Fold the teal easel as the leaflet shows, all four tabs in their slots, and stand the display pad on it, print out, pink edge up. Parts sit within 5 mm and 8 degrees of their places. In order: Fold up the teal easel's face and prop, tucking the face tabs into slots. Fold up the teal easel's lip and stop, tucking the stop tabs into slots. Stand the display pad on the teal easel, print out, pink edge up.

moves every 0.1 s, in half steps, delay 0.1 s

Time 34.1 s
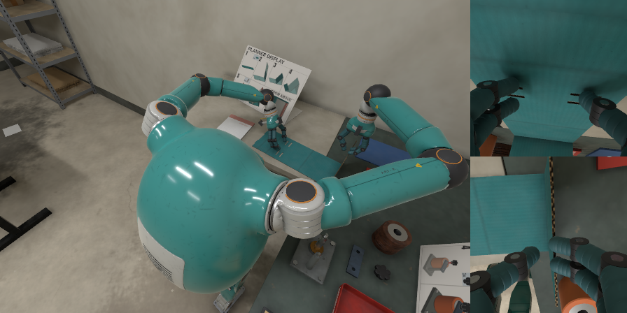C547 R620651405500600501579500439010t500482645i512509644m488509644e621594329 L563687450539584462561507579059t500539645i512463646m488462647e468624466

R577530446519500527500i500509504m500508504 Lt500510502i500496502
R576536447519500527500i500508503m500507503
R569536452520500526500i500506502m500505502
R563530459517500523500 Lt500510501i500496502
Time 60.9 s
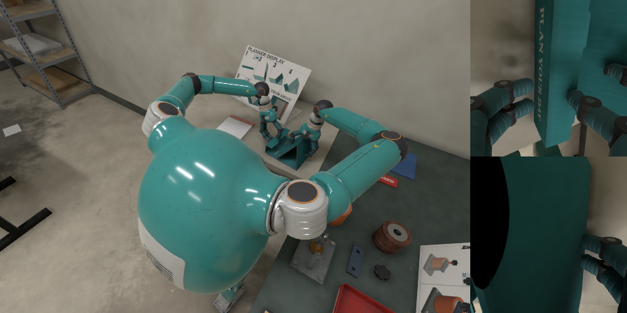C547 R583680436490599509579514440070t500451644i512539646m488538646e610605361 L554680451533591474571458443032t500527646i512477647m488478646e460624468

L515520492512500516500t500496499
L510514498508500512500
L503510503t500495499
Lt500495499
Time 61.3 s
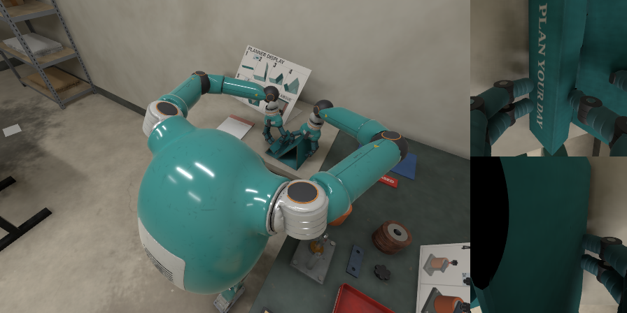C547 R583680436490599509579514440070t500451644i512539646m488538646e610605361 L557683449523596482575471440033t500528646i512477647m488477647e469621466

Lt500494499
L499508504500500503500
L504510501506500511500t500493498
L510512498513500519500t500493498
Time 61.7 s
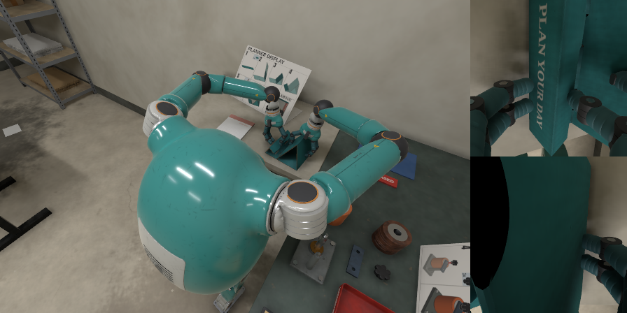C547 R583680436490599509579514440070t500451644i512539646m488538646e610605361 L557683449522596482575471440032t500527646i512477647m488477647e470621466

L508512497516500522500t500493498
L504512501515500519500
L502512504514500518500
L500514506514500518500t500496500
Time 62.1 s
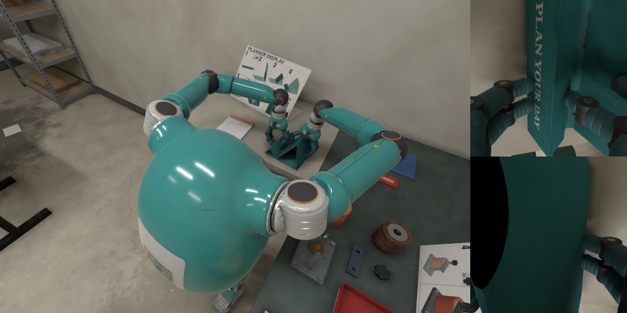C547 R583680436490599509579514440070t500451644i512539646m488538646e610605361 L558684448510599492577487438029t500523645i512477647m488477647e479618464

L499512504508500512500
Lt500497500
hold
hold
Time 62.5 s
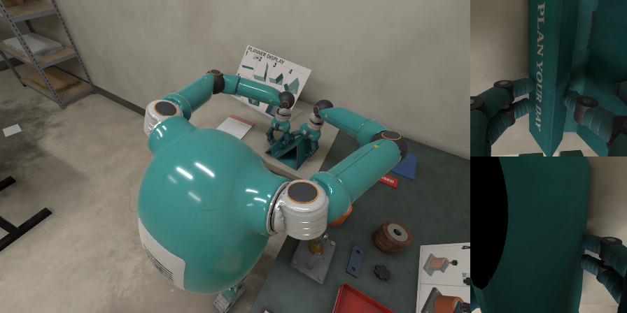C547 R583680436490599509579514440070t500451644i512539646m488538646e610605361 L558685448502600498578497437028t500523645i512477647m488477647e484617462

L502518504503500505500t500498500
L503526503506500508500
L498524506505500507500
L489516512
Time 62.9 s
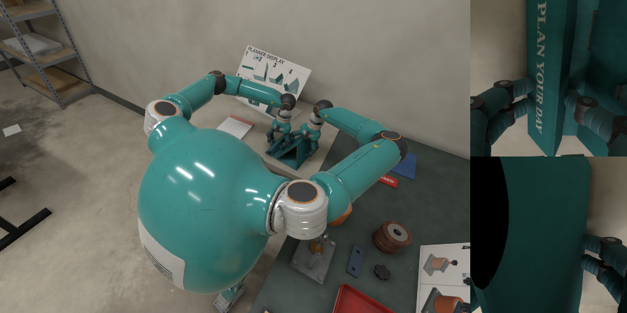C547 R583680436490599509579514440070t500451644i512538646m488538646e610605361 L559687447499600501578501437030t500524646i512477647m488477647e487617460

L487512515497500500500
L487512515494500498500
L498510506494498495500
L511506496493498493500t500492499
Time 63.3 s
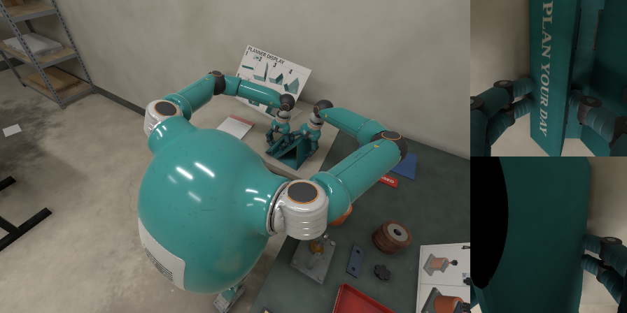C547 R583680436490599509579514440070t500451644i512538646m488538646e610605361 L558687448501600499578499437033t500528646i512477647m488477647e484618461

L516502490491500492500t500492498
L516496490489500488500
L515490492488500487500t500496499i500504499
L512482495486500485500t500501500i500507498m500507499
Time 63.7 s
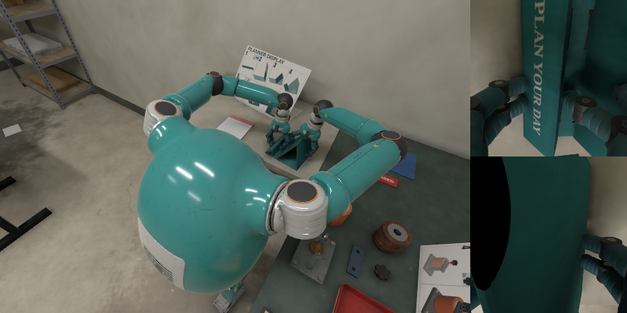C547 R583680436490599509579514440070t500451644i512539646m488538646e610605361 L560687447507600494578491438032t500521645i512471648m488471648e483619462

L506472500486502485500t500504501i500510498m500509498
L495462509486502485500i500509498m500509498
L479446524488500487500i500504499m500504499
L467438532489498488500i500499500m500499500
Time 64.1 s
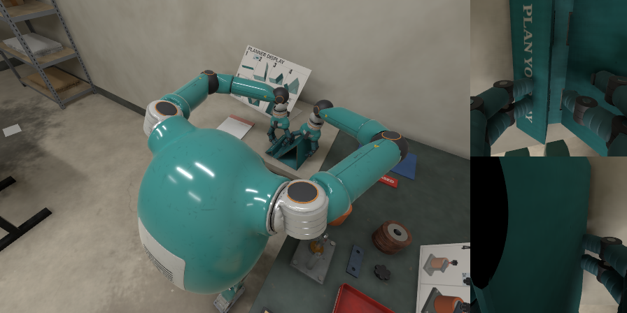C547 R583680436490599509579514440070t500451644i512539646m488538646e610605361 L560680446517598486576478439027t500523645i512478646m488478646e477618464

L476460524m500498501
L492488512497500497500i500498501
hold
hold
